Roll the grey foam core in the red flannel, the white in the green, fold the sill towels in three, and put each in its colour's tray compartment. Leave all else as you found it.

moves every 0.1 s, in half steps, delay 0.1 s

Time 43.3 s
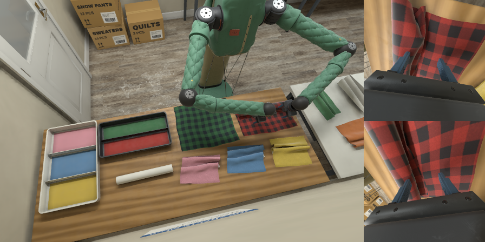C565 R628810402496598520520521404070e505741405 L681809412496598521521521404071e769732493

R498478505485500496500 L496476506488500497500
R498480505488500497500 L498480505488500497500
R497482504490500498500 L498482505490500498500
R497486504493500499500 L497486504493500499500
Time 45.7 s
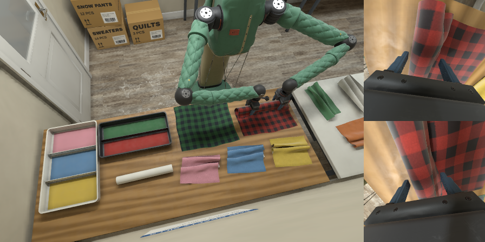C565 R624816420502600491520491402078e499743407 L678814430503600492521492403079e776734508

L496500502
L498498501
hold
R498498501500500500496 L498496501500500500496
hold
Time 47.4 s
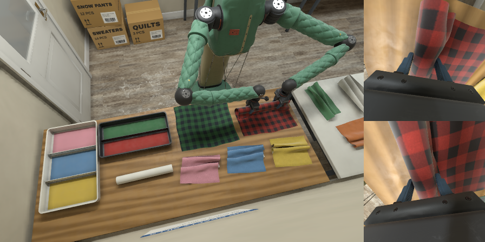C565 R624816420502600492520491402054e499744407 L678815430503600492521492403055e776734508

hold
R499496503498500501496 L499496503500500500496
hold
hold
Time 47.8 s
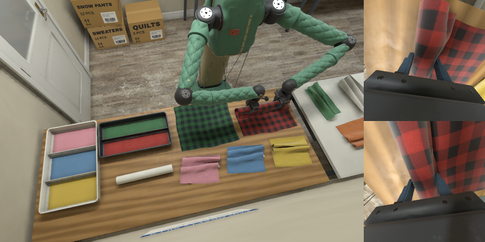C565 R624816420502600491520491402052e499744407 L678815430502600492521492403052e776734508

R498498501
hold
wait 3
R498498501504500500500 L498498501503500501500
R498496501509500500500 L498496501507500501500
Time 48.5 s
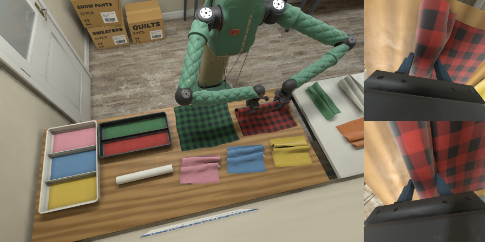C565 R624816420502600491520491402052e500744407 L678815430502600492521492403052e776734508

R499496498514500502500 L497496499514500502500e491496476
R498496496520500504500 L497496499520502504500e488494470
R498496496522500505500 L498496496522502505500
R501496497524500504500 L499496498525500506500
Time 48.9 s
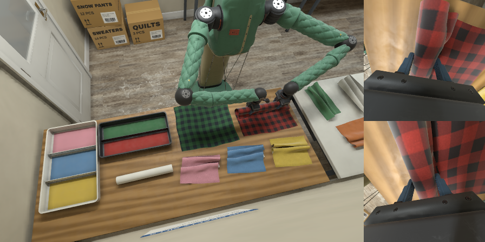C565 R624816419499600504520504402051e500744407 L678815430499600505521505402052e775733504

R501496497527500505500 L499496498527500505500
R498496496529500504500 L496496497529500504500
R498496496529500504500 L496496497529502504500
R499498498527500505500 L496498497527500505500
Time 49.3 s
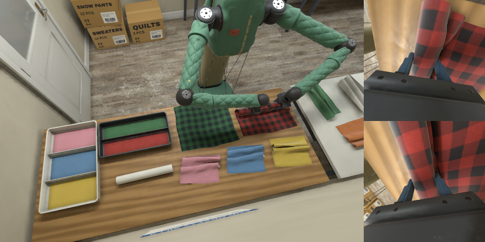C565 R624816419496597524520524405051e501746407 L678815429496597524521525405052e772734499

R501496497527500505500 L498498496527500505500
R501496497527502505500e523512498 L498498496527500505500
R501496497527502505500 L496498497527500505500
R501496497527500505500 L497498499528500507500
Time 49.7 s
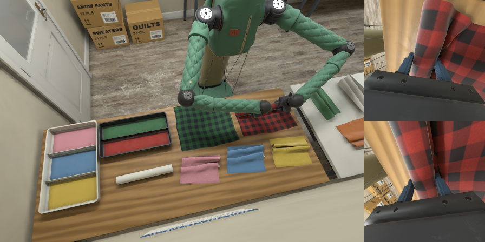C565 R625816418492592539519540410052e503748407 L678815428493591540519541411052e769735495

R501494497528500507500 L497496499528500507500
R499494498528500507500 L498496496527500505500e476510463
R499494498527500505500 L496496497526500503500
R498494501523502502500 L496494497522500505500
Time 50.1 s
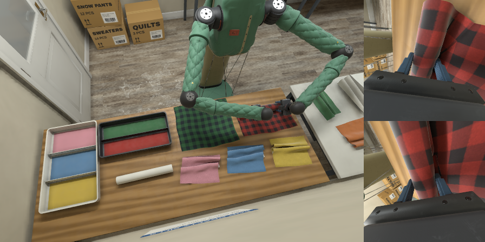C565 R625815417488582556517557420052e507751407 L678814427489581557517558420052e766737489

R498496501517500503500 L497494499517498503500
R499498503512500501500 L498496501512498501500
R499498503507500501500
hold
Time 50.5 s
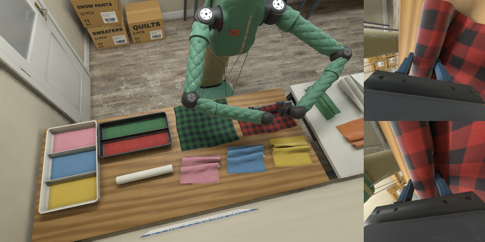C565 R625814416487575565515566427052e510753407 L678814426487574566516567427053e763738486

hold
R499500503500500500514 L496498502499500498515
L496498502499500498514
hold
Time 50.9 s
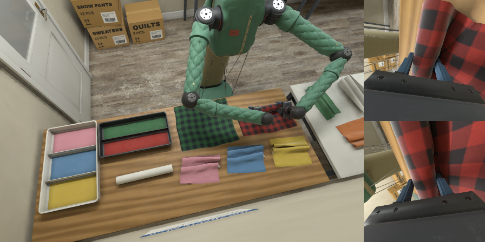C565 R625813416487575565515567427065e510753407 L678813427487574566515567428065e763738485

R496508502 L500506500500498500500
L500506500500498500500
R496508502495500498500 L499504503495500498500
R498506501488500497500 L498502501489500496500
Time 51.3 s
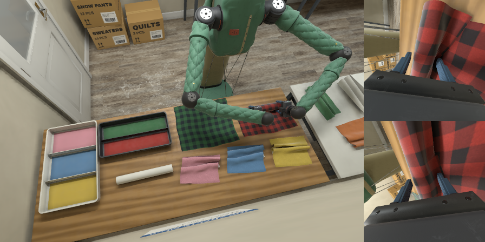C565 R625813416487575565515567427064e510753407 L678813426487574565516567427064e763738485

R497504499479500497500 L500500500480500494500
R496500497471500496500 L499498498472500493500
R497498499465500492500 L500496500465500492500
R497496504461500492500 L498494501461500492500
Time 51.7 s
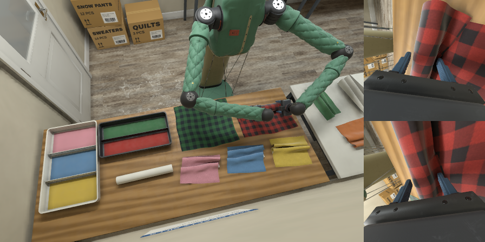C565 R625814415490586550518551416066e506749407 L678813426491586551519552416067e766736490

R495498504459500493500 L497494504459500493500
R496498502461500492500 L499496503461500492500
R498500501461500492500 L499498503461500492500e515488528
R498498501461500492500 L498498501461500492500
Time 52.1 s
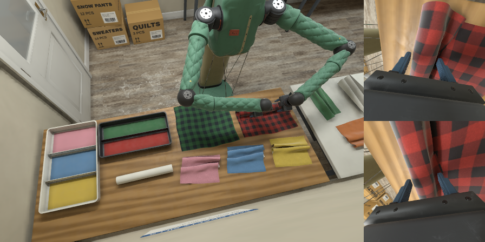C565 R625814416495596527520528406066e503745406 L678813426495596528521528406067e770734495

R498498501460500490500 L498498501459500493500
R496500502458500491500 L498500501459500493500
R498498501459500493500 L498498501461500492500
R498498501461500492500 L498498501461500492500
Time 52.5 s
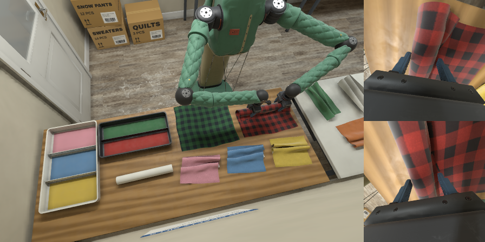C565 R625814416501600499521499402066e500742406 L678813426501600500521500402067e774732503

R498500501463500491500 L498500501461502492500
R498500501461500492500 L498500501461502492500e509508524
R499498503461500492500e510502498 L498500501461500492500
R499498503461500492500e512504497 L499500503461500492500
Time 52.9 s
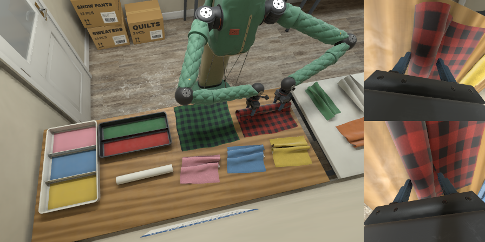C565 R625815415506596472520471406066e500741406 L678813426506596473520472406067e777734510

R498498501464500493500e513506499 L498500501463500491500e505534529
R498502501468500493500 L496500502468500493500e500544529
R498500501475500494500 L498500501475500494500e499542527
R498500501483500497500 L498500501480500496500e499538522
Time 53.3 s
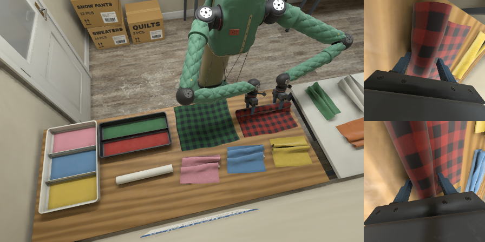C565 R625815415511586450518449416066e501742406 L678814426511586451518450416067e778739516

R498500501491500500500 Le499524512
R498500501
hold
hold
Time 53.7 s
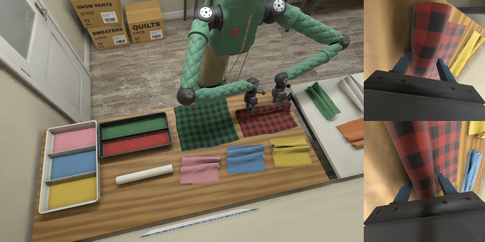C565 R625815415512583445517444419066e502743406 L678814426512583446517444419066e778744519

R498500501499500498496 L498498501500500500496
hold
R498500501500500500496
L499498503500500500506
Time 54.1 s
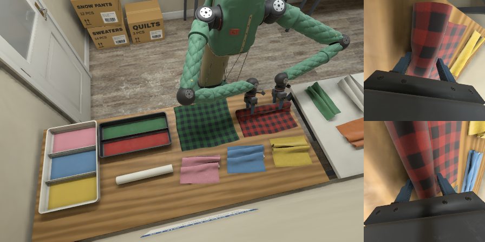C565 R625815415512583445517444419059e502743406 L678814426512583446517444419062e778744519

R498498501500500500496 L499498503500500500506
L499496503500500500506
R496498502500500500496 L496496502500500500506
L496496502500500500506
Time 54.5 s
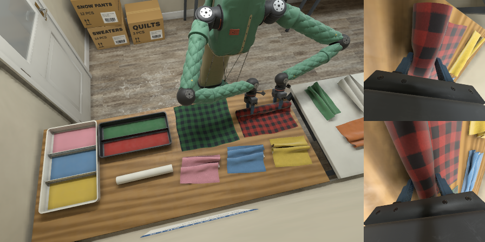C565 R625815415512583445517444419052e502743406 L679814426512583446517445419054e778744520

R498496501500500500496 L498498501499500498506
hold
L498496501500500500506
hold
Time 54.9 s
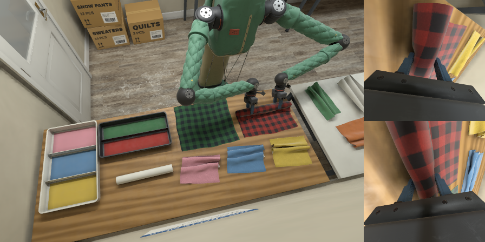C565 R625815415512583445517444419052e502743406 L679814426512583446517444419052e778744520

hold
hold
R498498501504500500500 L498498501503500501500
R498498501510500502500 L497498499510500502500e496512495
R499498498517500503500 L497496499517500503500e494518492
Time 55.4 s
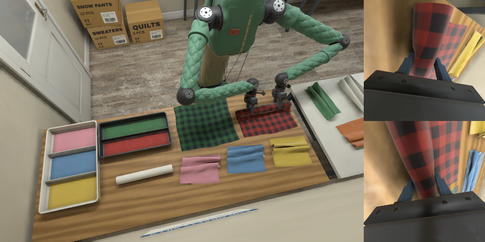C565 R625815415511584447517446417052e502742406 L679814426511585448518447417052e778744520

R499498498524500504500 L498496496524500504500e492510484
R500498496529500506500 L500498496529500506500e492498473
R500496496534500506500 L499496494532500507500e490490465
R498500496534500506500 L498500496534500506500
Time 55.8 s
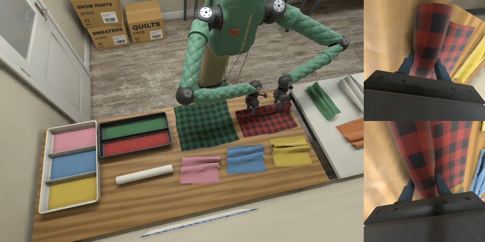C565 R625815414508592462519461410051e501741406 L679814425508593463519462409051e777745517

R498496496534500506506 L498496496534500506500
R500498496534500506500 L498498496534498506500
R500498496534500506500 L498498496534500506500
R498498496534500506500 L498498496534500506500
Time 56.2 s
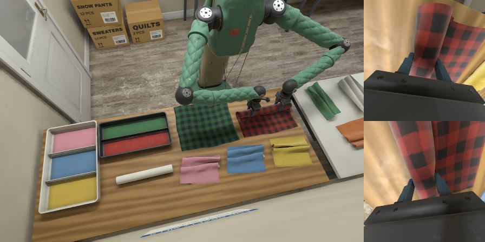C565 R626815413503599485520485403051e500740406 L679814424504599486521485403052e775743511

R500496496534500506500 L498498496534500506500
R500496496534500506500 L499498498534500506500
R500498496534500506506 L499500498534500506500e481502458
R501500497534502506500 L498500496532500507500
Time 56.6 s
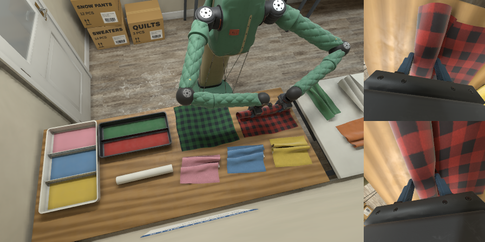C565 R626814412498600509521509403052e501741406 L679814423499600509521509403052e772744504

R498502496534502506500 L497500495534500506500
R498504496534500506500 L498500496534500506500e475502452
R498504496534500506500 L498500496534500506500e475498452
R501496497534500506500 L498498496534500506500
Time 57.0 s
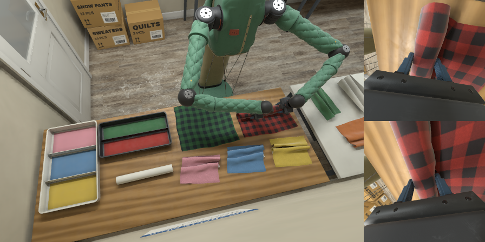C565 R626815411493593535520536409052e505745406 L679814421493593536520537409053e767743494

R501496497532502507500 L499498498532500507506
R500496500529500506506 L499496498529500506500
R499496498527500505500 L497496499527500505500
R499496498522502505500e528512498 L497496499521500503500
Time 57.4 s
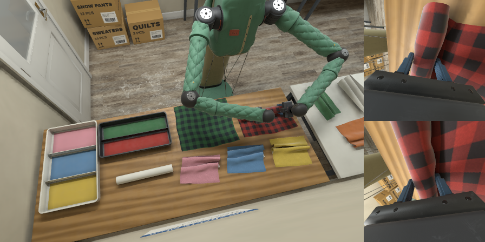C565 R626814410490584553518554417053e509748406 L680814420490584553518554418053e764744489

R500496500515500504500e524508500 L498496501514500502500
L498498501507500501500
hold
hold
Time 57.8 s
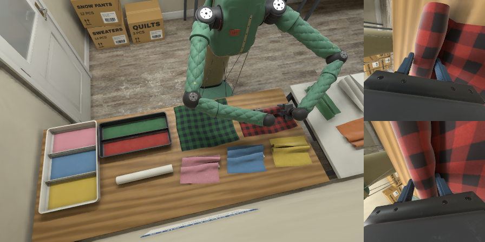C565 R626814410488579560516561423053e511749406 L680813420488579561517562423053e762745486

hold
R498498501500502500514 L498498501500500500514
hold
hold
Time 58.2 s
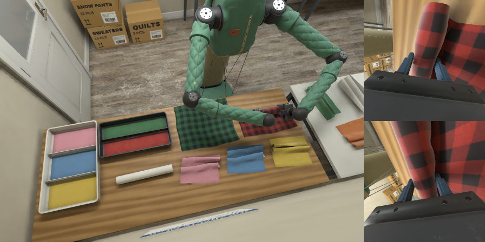C565 R626814410488579560516562423058e511749406 L680813420488578561516562423063e762745486

hold
hold
R498500501495500498500 L499498503495498498500
R498498501488500497500 L498498501488498497500
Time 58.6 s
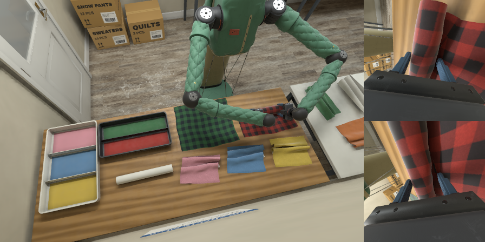C565 R626813410488579560516561423066e511749406 L680813420488579561517562423066e762745486

R498496501480500496500 L498496501480500496500
R498494501473500495500 L498492501473502495500
R497494499466500494500 L499490503468500493500
R498494501464500493500 L499492503464500493500
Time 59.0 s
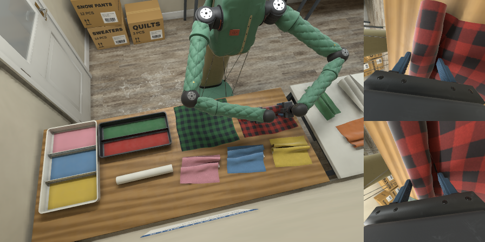C565 R627813409491587548518549414067e509747406 L680813420491587548518549415067e764744489

R499498503463500491500 L498496501463500491500
R498498501463500491500 L498500501463500491500
R497498499461500492500 L498500501464500493500
R498498501464500493500 L500498500464500493500e517492527
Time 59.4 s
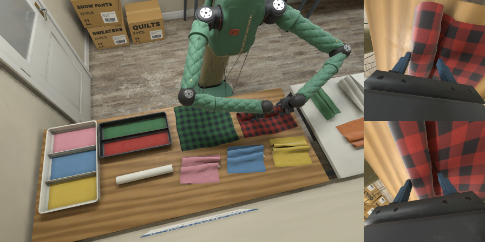C565 R627813409496597523520523405067e504742405 L680813420496597524521524405067e769742496

R497500504464500493500 L498500501462500494500
R496498502464500493500 L498498501461500492500
R496498502462500494500e496486497 L498498501463500491500
R498500501462500494500 L497500499463500491500
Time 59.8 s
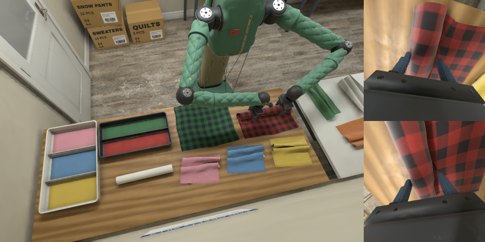C565 R626814409502600493520493402067e501738405 L680813420503600494521494402067e773740505

R498500501464500493500 L497500499464500493500
R498500501463500491500 L498500501462500494500
R496500502463500491500 L497498504462500494500
R499498503464500493500 L495498504463502491500e507510523
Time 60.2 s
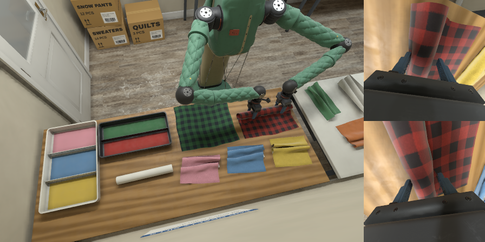C565 R626814409506595471519470407067e501737405 L680813419507596471520471407067e775741510

R498498501466500494500 L496498502465502492500e504510518
R498500501468500493500 L499500498468500493500
R498502501475500494500 L500500500476500496500
R498500501483500497500 L498498501483500497500e498522514
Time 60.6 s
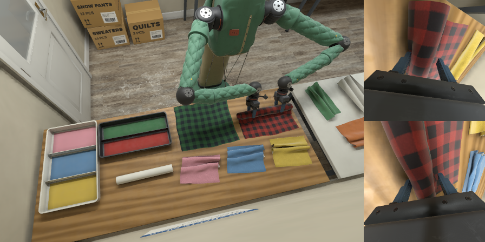C565 R626815409511585449517448416067e501739405 L680813419511586450518449416067e777744516

Le497518508
R498498501
L498496501
hold
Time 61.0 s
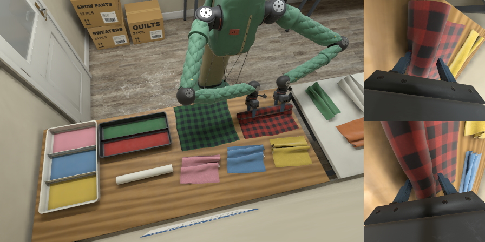C565 R627815409511583445517444419067e502740405 L680814420512583446517444419067e777746518

hold
R498498501499500498496 L498496501500500500496
hold
R496498502500500500496
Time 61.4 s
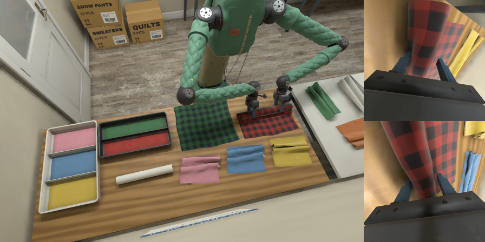C565 R627815409512583445516444419063e502740405 L680813420512583446517445419063e777746518

L498498501500500500496
R499496503500500500496
L498498501499500498496
R498498501500500500496
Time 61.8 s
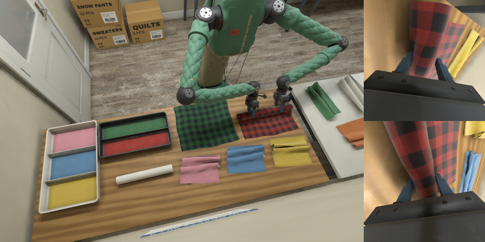C565 R627815409512583445517444419055e502740405 L680814420512583446517445419055e777746518

L496496502500500500496
R498498501500500500496
L498496501500500500496
hold
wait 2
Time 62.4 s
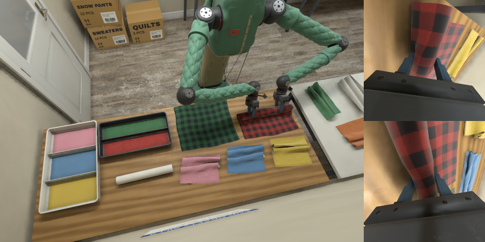C565 R627815409512583445517444419052e502740405 L680813419512583446517445419052e777746518

hold
R498498501503500501500 L498498501503500501500
R498498501510500502500 L497498499510500502500
R499498498517500503500 L497498499517500503500
R498498496524500504500 L498498496524500504500
R498498496529500506500e499486498 L498498496529500506500
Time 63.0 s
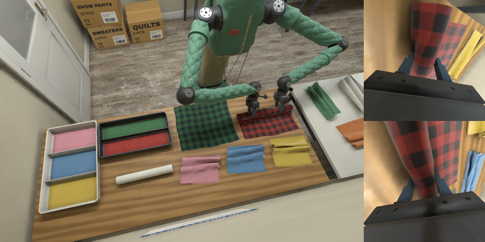C565 R627815408510586451517450415052e502740405 L680814419511586451518450415052e776746516

R498498496532500507500 L498498496532500507500
R500498496534498506500 L500498496534498506500
R500498496534500506500 L500498496534500506500
R500496496534500506500 L499498494535500508500
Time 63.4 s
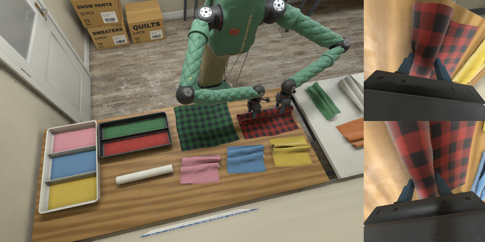C565 R627815407506595470519470407052e501737405 L680814418507595471520470407053e775743511

R500498496534500506500 L500500496535498508500
R500498496534500506500 L500500496534498506500e482498456
R498498496534500506500 L498500496534500506500
R498498496534500506500 L498500496534500506500
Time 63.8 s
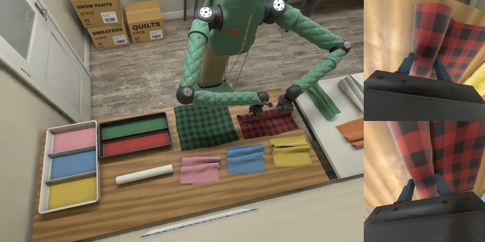C565 R627814406502600494520493402053e502737405 L680813416502600494521494402053e772742504

R498498496534500506500 L498500496534498506500
R500498496534500506500 L499500498534498506500
R500498496534500506500 L499498498536500507500
R498498496534500506500 L499498498536500505500
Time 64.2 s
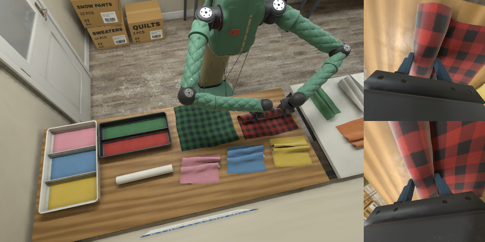C565 R627814405497598518520518404052e504739405 L680813415497598518521518404052e769743497

R498498496534500506500 L498500496534500506500
R498498496534500506500 L498500496534500506500
R498498496532500507500 L498500496534500506500e468512455
R498498496530500508500 L499498498531500505500e469512457
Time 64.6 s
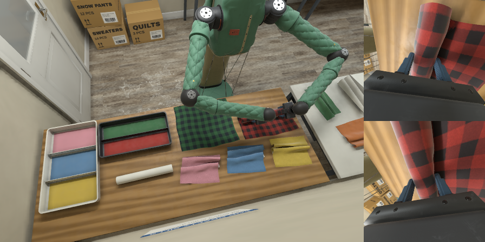C565 R627814404492590544518544412052e510744405 L681813414491589544519545413052e763745488

R498498496528500507500 L499498498527500505500e471512461
R499498498520500504500 L500500500521500503500e476506467
R498498501514500502500 L498498501514500502500e479498470
L499498503507500501500e486498480
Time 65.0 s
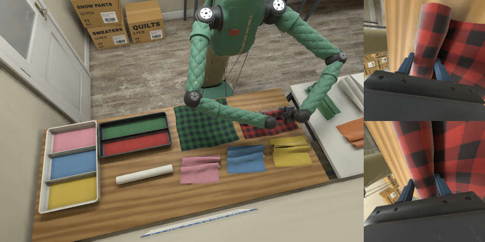C565 R628814403489581558517559421051e514747405 L681813413488581558517559421052e760746483

R499498503
hold
hold
R498498501500500500517 L496500502500500500517
hold
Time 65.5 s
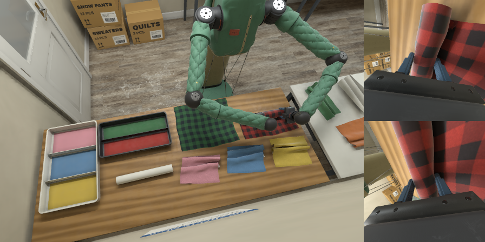C565 R628814403488579560516561423051e514747405 L681813413488579561517562423052e759744482

hold
L499498503
hold
hold
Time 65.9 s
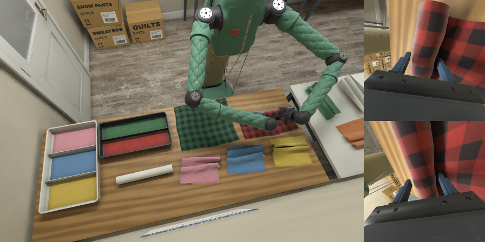C565 R628813403488579560516561423068e515747405 L681813413488579561517562423068e759744482

R496500502497500499500 L499500503496500497500
R496500502493500499500 L499500503492500497500
R498498501483500497500 L501498502485500496500
R498494501476500496500 L500494500478500495500
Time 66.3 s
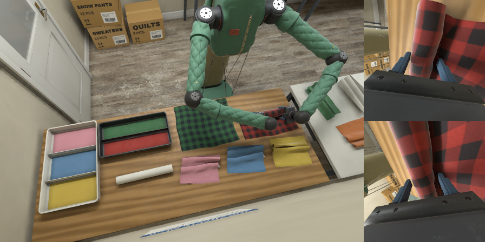C565 R628813403488580559517560421068e514747405 L681813413488580559517560422068e760744483

R498492501471500494500e487476495 L498492501471500494500
R499494503465500492500e485474496 L496492502465500492500
R498494501463500491500 L499496503463500491500
R498496501463500491500 L498498501463500491500
